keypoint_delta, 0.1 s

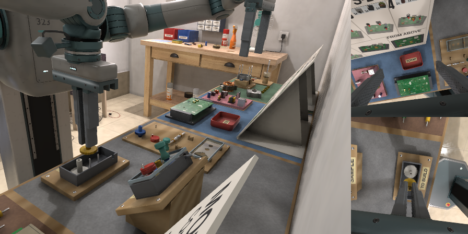R -165 253 464, -1 100 -1, -86 0 51, 10. L 243 81 782, 0 100 0, -57 0 -82, 128. Camera 342, 3 38 93, 100 -8 0

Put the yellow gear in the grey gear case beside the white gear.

R500505500491499506508499496 L500500500500500500500500500
